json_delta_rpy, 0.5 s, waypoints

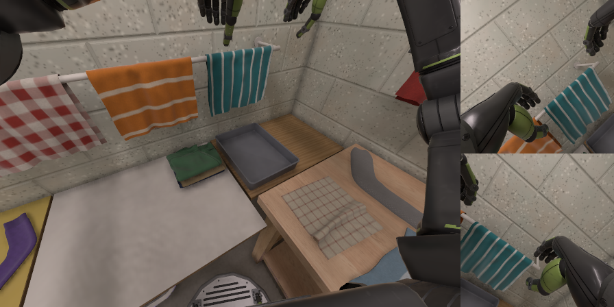R 634 -269 536, 46 19 -86, 79 34 50, 46, tips 15 17 124, 21 77 126, 4 78 126, -13 78 122, -27 80 109. L 559 -62 538, 51 5 -86, -86 -9 -51, 47, tips 15 -16 124, 21 -77 125, 4 -77 125, -13 -78 122, -28 -80 110. Base. Head -8 45. Camera 103 -13 588, 70 -10 -71, -14 -99 0

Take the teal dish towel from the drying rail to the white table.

{"right": {"position": {"x": 4.6, "y": -7.9, "z": -4.2}, "rotation": {"roll": 0.3, "pitch": 0.3, "yaw": -0.1}, "thumb": {"thumb_x": 0.2, "thumb_y": 0.5, "thumb_z": 0.0}, "index": {"index_x": -0.1, "index_y": -0.7, "index_z": 0.0}, "middle": {"middle_x": 0.0, "middle_y": 0.1, "middle_z": 0.0}, "ring": {"ring_x": 0.0, "ring_y": -0.7, "ring_z": 0.0}, "little": {"little_x": -0.1, "little_y": 0.2, "little_z": 0.0}}, "left": {"position": {"x": 4.2, "y": -8.0, "z": -3.0}, "rotation": {"roll": 0.0, "pitch": 0.3, "yaw": 0.0}, "grip": 0.48, "thumb": {"thumb_x": 0.1, "thumb_y": 0.4, "thumb_z": 0.0}, "index": {"index_x": 0.0, "index_y": 0.2, "index_z": 0.0}, "middle": {"middle_x": 0.0, "middle_y": -0.3, "middle_z": 0.0}, "ring": {"ring_x": 0.0, "ring_y": -0.3, "ring_z": 0.0}, "little": {"little_x": 0.1, "little_y": 0.2, "little_z": 0.0}}, "base": {"forward": -0.1, "left": 0.4, "turn_left": 0.0}, "head": {"pan": -0.2, "tilt": 0.1}}
